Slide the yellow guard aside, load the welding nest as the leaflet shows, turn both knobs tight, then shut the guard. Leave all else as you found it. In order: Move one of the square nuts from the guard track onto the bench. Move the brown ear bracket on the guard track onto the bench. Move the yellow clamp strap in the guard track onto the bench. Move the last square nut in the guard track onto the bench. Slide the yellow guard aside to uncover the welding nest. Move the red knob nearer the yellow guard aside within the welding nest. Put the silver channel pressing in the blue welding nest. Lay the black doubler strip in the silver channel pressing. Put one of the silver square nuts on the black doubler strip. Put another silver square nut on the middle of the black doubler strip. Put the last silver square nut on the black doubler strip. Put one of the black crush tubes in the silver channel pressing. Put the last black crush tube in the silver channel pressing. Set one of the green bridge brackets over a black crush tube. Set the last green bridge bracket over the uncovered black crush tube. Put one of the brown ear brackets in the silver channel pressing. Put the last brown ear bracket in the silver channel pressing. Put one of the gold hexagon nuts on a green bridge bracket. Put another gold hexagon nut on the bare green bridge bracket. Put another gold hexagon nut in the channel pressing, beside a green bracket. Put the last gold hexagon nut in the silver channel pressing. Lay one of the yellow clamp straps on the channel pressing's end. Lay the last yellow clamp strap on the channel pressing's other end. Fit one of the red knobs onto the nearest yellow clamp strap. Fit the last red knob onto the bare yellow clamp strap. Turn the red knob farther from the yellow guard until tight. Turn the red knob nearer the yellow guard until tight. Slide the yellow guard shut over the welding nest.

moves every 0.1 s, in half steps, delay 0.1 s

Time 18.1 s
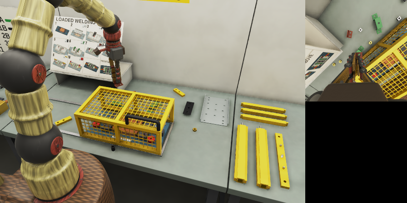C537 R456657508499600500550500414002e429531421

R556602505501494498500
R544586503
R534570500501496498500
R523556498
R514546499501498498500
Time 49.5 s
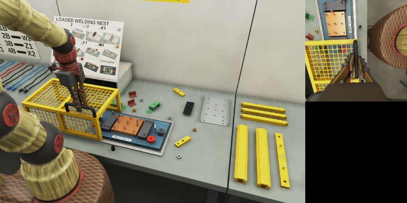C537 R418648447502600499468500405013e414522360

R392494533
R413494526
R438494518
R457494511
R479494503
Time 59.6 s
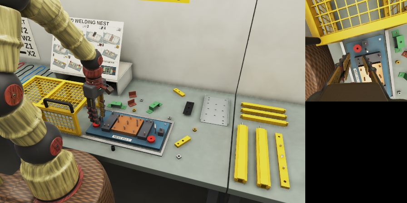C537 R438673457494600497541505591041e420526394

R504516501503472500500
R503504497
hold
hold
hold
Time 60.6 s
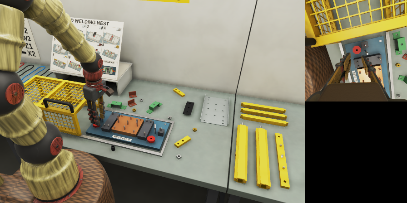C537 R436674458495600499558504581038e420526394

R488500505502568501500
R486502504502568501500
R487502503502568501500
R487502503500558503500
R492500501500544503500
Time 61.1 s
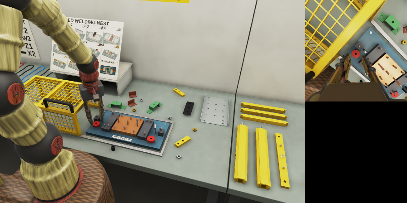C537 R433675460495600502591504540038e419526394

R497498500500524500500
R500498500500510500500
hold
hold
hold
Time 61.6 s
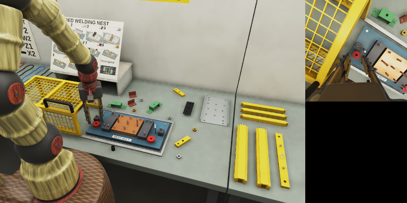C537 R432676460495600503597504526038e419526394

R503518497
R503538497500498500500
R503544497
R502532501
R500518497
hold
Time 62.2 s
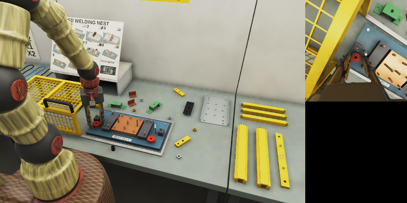C537 R432684460495600502596505526038e421529402

hold
R501496498502500501486
hold
hold
hold
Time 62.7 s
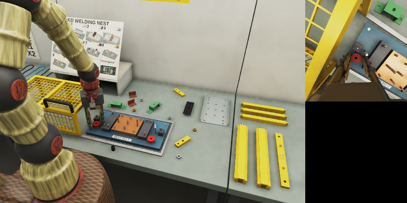C537 R432684460494600503596505526038e421529401

hold
hold
hold
hold
hold
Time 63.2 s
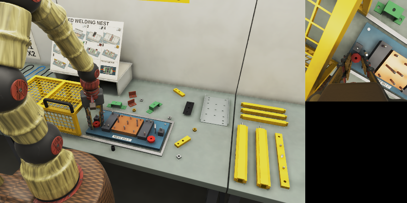C537 R432684460494600503596505526032e421529401

hold
R502474494500508500500
R501456490500520500500
R500454484501538498500
R497472479498554499500
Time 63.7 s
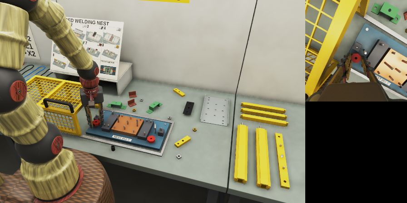C537 R432679459495600504598505518032e419526394

R498486477497566500500
R498494477499570502500
R496500476502564501500
R498506477502556501500
R498518483500538500500
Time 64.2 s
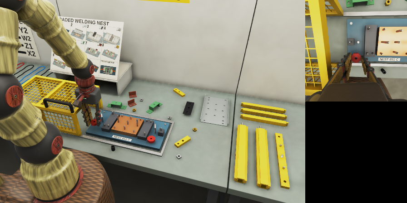C537 R431677455497600506595504468032e418525389

R501530493500520500500
R501534496
R501528498500502500500
R500514497
hold
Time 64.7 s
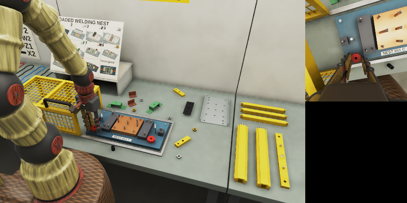C537 R431685453499600505587504451032e419527395

R501500496502500501500
hold
hold
hold
R500500497500500500510
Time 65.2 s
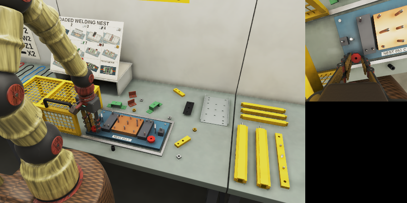C537 R431685453498600506587504451032e419527395

R500500497500500500509
hold
hold
hold
hold
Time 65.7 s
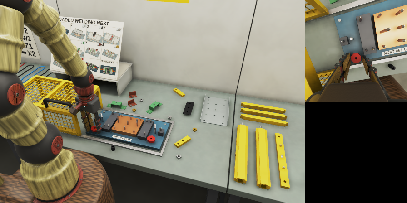C537 R431685453499600506587504451041e419527395

R503480497
R503450497
R501414498500500500540
R500384497500500500540
R503372497499500502540
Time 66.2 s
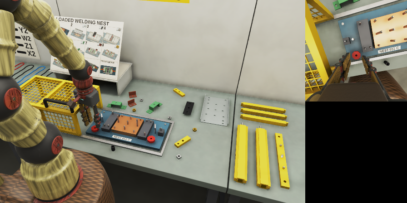C537 R431670453499600507587504451041e415523381

R508374499499500502540
R525404505497500500540
R548442511497498500540
R578480518497496500540
R609506526497496500540
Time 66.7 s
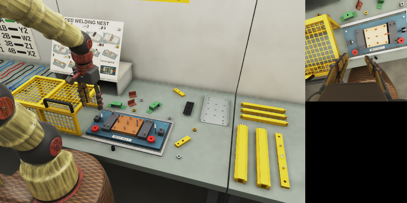C537 R437650454498600506587505452065e412521369

R628522531497496497540
R635530532497494497540
R633528530498494496540
R633528530501494496536
R632528529501494496500
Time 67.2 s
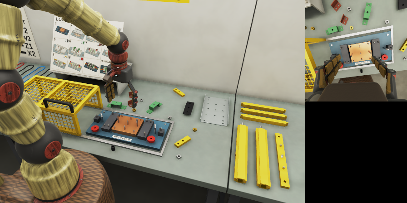C537 R472657463497600504590504456113e426523393

R632528529498494496500
R632528532498494496500
R632530532498494496500
R632530532
R631528531499496494500
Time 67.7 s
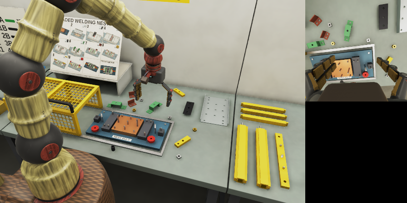C537 R505665472497600502592504461132e448532410

R631526531499494494500
R629528532499494494500
R629528532500494497500
R628528534500494497500
R629528532500494497500
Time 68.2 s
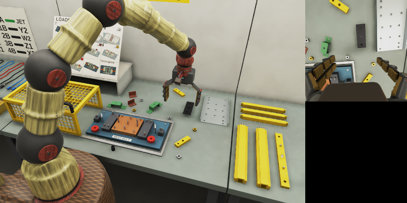C537 R535671479498600501594503465132e466543420

R629528532499494494500
R629530532499494494500
R627534532
R613538529500496497500
R590538523500496497500
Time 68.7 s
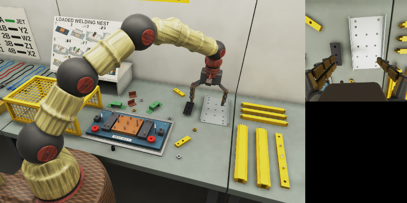C537 R570680488498600500595502470132e491571431

R557528513501496496500
R525512505
hold
hold
hold
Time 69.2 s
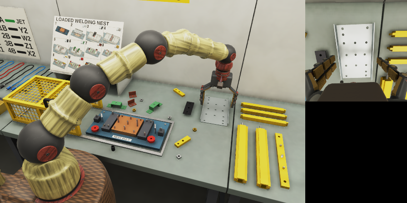C537 R578684490500600500596500471132e496579433

hold
hold
R497494500
R494494501
hold
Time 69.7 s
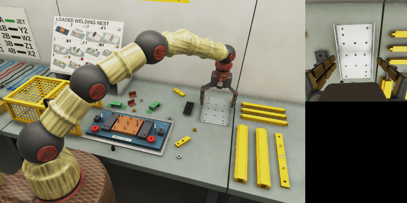C537 R578685490500600500596500471132e496579433

hold
hold
R496504505498500496500
R494510511498502493500
R492516509498502490500
R496514502498500490500
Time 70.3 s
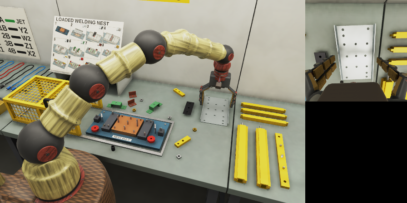C537 R577686492502600499596498471132e495580434

R497514497498500493500
R500510497499500494500
R503506497499500494500
R505500497
R505500497498500496500
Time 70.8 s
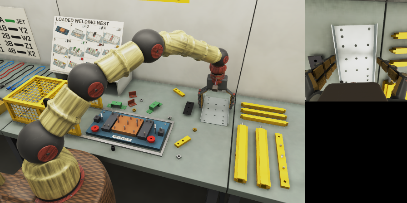C537 R578690492508600498595491471132e494579435

R503502497
R500506497502500504500
R498512499504500511500
R500514497504500511500
R500512497502500510500
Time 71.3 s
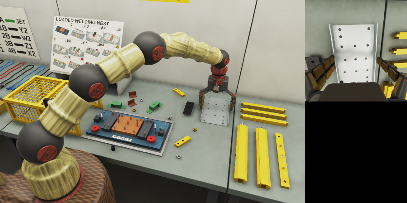C537 R578692492504600499596495471132e496584435

R498506496502500507500
R497504497
hold
R498496499501500498500
hold
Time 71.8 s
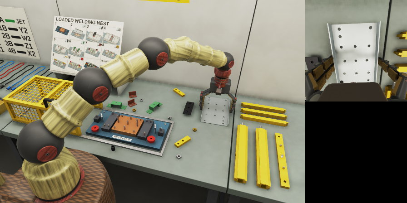C537 R578694492500600500596500471132e498586435

R497496497500500500489
hold
hold
hold
R498496499
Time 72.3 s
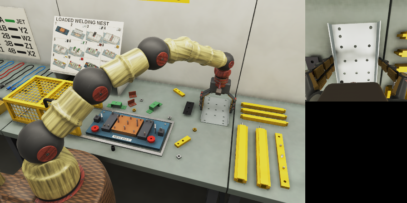C537 R578694492499600500596501471130e498586435

hold
hold
R498496499
hold
hold
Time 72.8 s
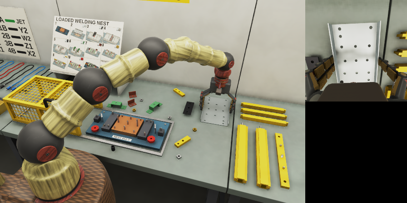C537 R578694492499600500596500471129e498586435

R488472495501504498500
R475450492501512498500
R439434486501530498500
R404432478500546500500
R375444469499558502500
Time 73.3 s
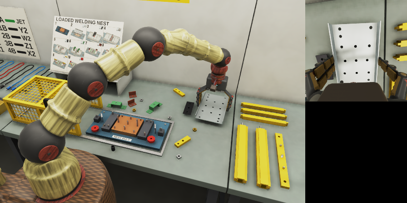C537 R571687490500600501590500457129e494577433

R369450467499564502500
R366458467500566503500
R368460468500566503500
R365458468499566504500
R365458468499566504500
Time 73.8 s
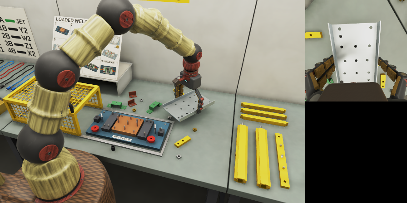C537 R534677481501600501546500411129e468547423

R365458468500566503500
R366462467500566503500
R363470467500566503500
R366482467499566504500
R384492474499556504500
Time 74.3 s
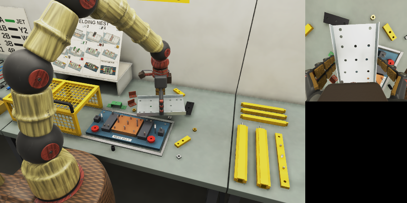C537 R504671473501600501493501400129e450535414

R411498478499542504500
R449496489499524502500
hold
hold
hold
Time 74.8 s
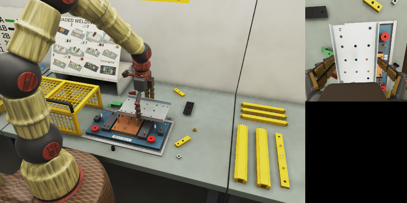C537 R488671470500600500467500405129e440531409

hold
hold
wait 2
R497492497
hold
hold
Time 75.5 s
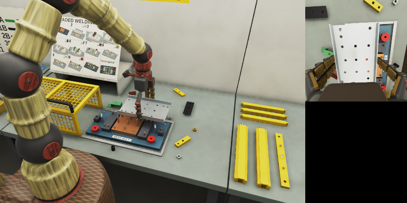C537 R488671470500600500468500405129e440531409

hold
R476490485
R451488472
R430488460
R425486456499500502500
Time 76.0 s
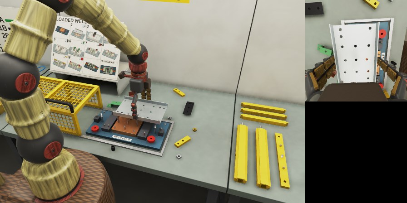C537 R482671466500600500468500405129e438529407

R430488460
R440490466
R463502479
R486514491
R500522500
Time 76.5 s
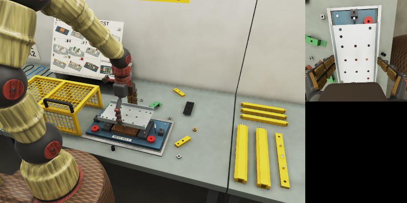C537 R468672458500600499468499405129e429527399

R502524501
R498528499500500500500
R498528499
R498528499
R498526499
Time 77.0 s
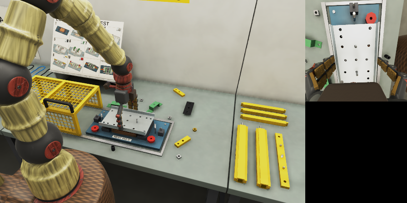C537 R469681458500600499468499405129e433530405

R498514499
hold
hold
R498498499500500500510
hold
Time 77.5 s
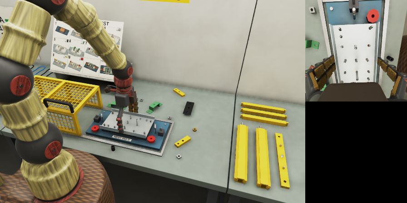C537 R469683458500600499468499405129e434531406

hold
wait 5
R500498497
hold
hold
R501470498
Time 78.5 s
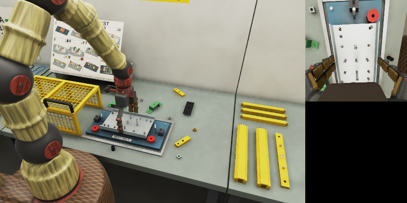C537 R469683458500600499468499405132e434531406

R504440498500498500500
R516418506500490500500
R533420514500482500460
R563442534500464500460
R588470547499450502460
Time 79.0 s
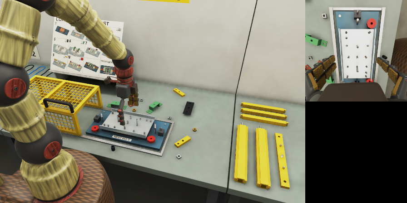C537 R472670460500600499474499403132e430527400

R606496557499440502500
R613512561500438500460
R612518559501436498460
R610522558503434497460
R610524558504434498460
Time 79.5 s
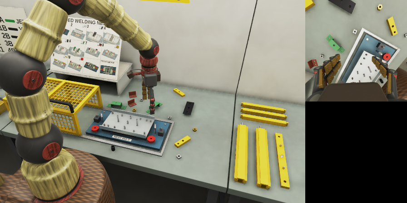C537 R497669474498600498524498403102e446533413

R612524559504434498461
R612524559503436497500
R611524561503436497500
R609524560503434497500
R606522560503436497500
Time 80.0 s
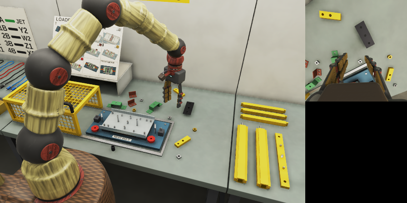C537 R525676489498600499573501432056e465548428

R590518549504446495500
R567514538504458495500
R536504519503476497500
R512498507
hold
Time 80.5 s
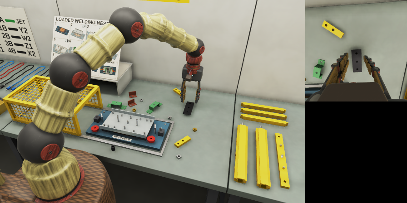C537 R546681501499600500595501468054e478563436

hold
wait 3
R497496500
hold
hold
hold
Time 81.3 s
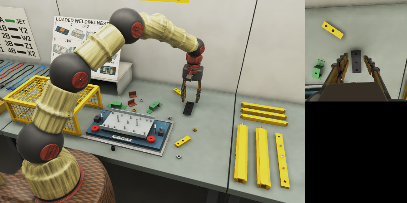C537 R546681501499600500595501468054e478563436

R497512497
R497526495
R497532495
R498524499
hold
R497500497
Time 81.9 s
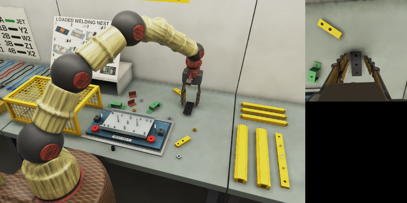C537 R546687501499600500595501468054e479566437

hold
R497496497501500498477
hold
hold
hold
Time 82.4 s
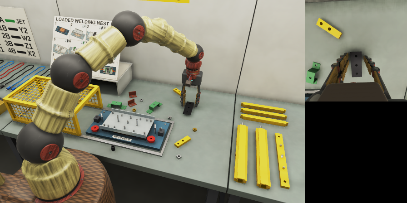C537 R546688501500600501595500468054e479565437

hold
hold
hold
hold
hold
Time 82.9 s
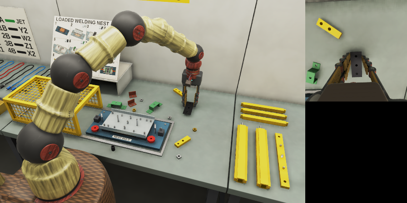C537 R546688501500600501595500468039e479565437

hold
hold
hold
R497472497
R489452494
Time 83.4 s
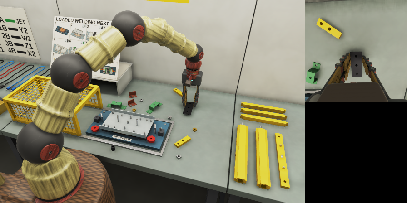C537 R546687501500600500595500468039e479565437

R467442483
R438452469
R412456458
R395456451
R387458448
